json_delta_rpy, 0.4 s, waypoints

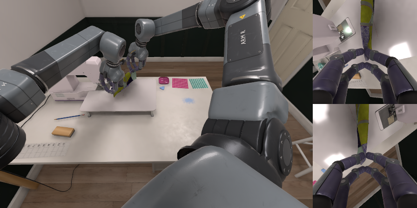R 729 -487 929, 36 10 -93, 89 26 37, 0, tips 22 -7 176, 22 11 176, -22 6 176, -22 -6 176. L 666 -270 927, 36 10 -93, -89 -26 -37, 0, tips 22 7 176, 22 -11 176, -22 -6 176, -22 6 176. Camera 106 -58 1380, 48 -49 -73, -71 -70 0

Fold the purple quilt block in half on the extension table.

{"right": {"position": {"x": -1.1, "y": -0.6, "z": -0.1}, "thumb": {"thumb_x": 0.2, "thumb_y": 24.6, "thumb_z": -13.8}, "index": {"index_x": 0.0, "index_y": -35.8, "index_z": -20.9}, "middle": {"middle_x": 0.0, "middle_y": -35.1, "middle_z": -22.0}, "ring": {"ring_x": 0.0, "ring_y": 35.0, "ring_z": -21.9}}, "left": {"position": {"x": -1.0, "y": 0.0, "z": -0.1}, "rotation": {"roll": -0.1, "pitch": 0.4, "yaw": -0.1}, "thumb": {"thumb_x": -0.1, "thumb_y": -24.5, "thumb_z": -13.8}, "index": {"index_x": 0.0, "index_y": 34.8, "index_z": -19.8}, "middle": {"middle_x": 0.0, "middle_y": 33.4, "middle_z": -20.5}, "ring": {"ring_x": 0.0, "ring_y": -33.4, "ring_z": -20.5}}}
